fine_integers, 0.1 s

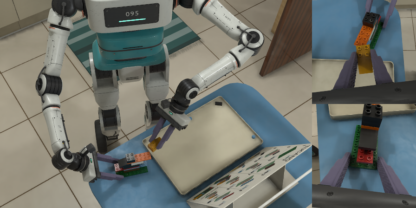R 549 -124 17, -5 73 -68, 100 7 0, 62. L 508 35 118, 32 -49 -81, -83 -55 1, 30. Base. Camera 1241 -133 1462, -56 12 -82, 18 98 3
54857,-12425,1695,-16683,-17847,-7278,6234,50774,3453,11769,24126,-12878,7797,3036,0,0,0

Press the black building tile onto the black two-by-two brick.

54810,-12453,1401,-16716,-17881,-7244,5247,51611,2312,12492,22769,-14575,7355,1,-3,0,0
